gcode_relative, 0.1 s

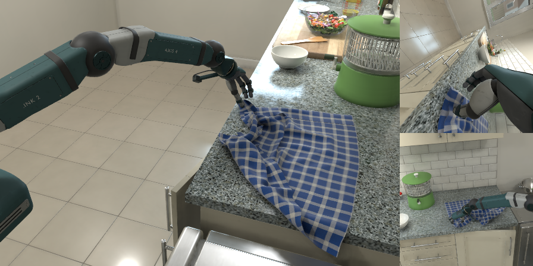R 753 -426 955, 2 -43 -90, 100 -5 5, 47, tips 15 16 124, 21 78 126, 4 78 125. Camera -310 -640 1523, 79 27 -55, 33 -94 1

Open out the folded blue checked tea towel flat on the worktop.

G91 G1 X0.3 Y0.2 Z-2.1 A0.0 B0.0 C0.0 S47.4
